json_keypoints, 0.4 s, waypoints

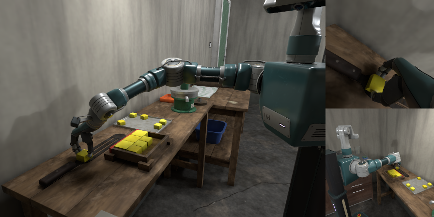R 742 -135 30, 1 0 -100, 86 -51 1, 40, tips 15 18 124, 24 72 125, 7 73 125, -10 40 63, -21 39 57. Base. Camera 479 551 418, -6 -95 -30, -100 6 0
{"arm": {"points": [740.3, -135.7, 150.2, 715.6, -120.1, 30.0, 767.6, -150.9, 30.5], "thumb": [14.9, 17.5, 124.1], "index": [24.0, 72.4, 125.4], "middle": [6.5, 73.3, 125.0], "ring": [-9.7, 40.3, 62.9], "little": [-21.5, 39.2, 57.0]}, "base": [0.0, 0.0, 0.000]}

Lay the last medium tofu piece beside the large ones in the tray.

{"arm": {"points": [739.7, -135.4, 163.3, 721.5, -123.6, 43.1, 760.5, -146.7, 43.5], "thumb": [15.1, 23.1, 123.5], "index": [23.8, 70.0, 125.0], "middle": [6.6, 71.4, 124.6], "ring": [-10.0, 40.6, 60.8], "little": [-21.5, 40.2, 54.9]}}
